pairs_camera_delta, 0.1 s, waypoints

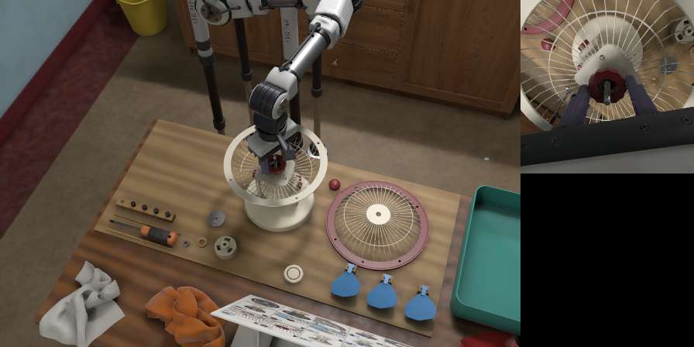R 37 -27 1350, 8 56 83, -77 56 -30, 53. Base. Camera 1297, -8 -56 -83

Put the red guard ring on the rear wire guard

position x=+1 y=+2 z=+2 rotation rx=-0.2 ry=-0.1 rz=+0.1 grip=-10 | base forward=+0 left=-1 turn_left=+0.0
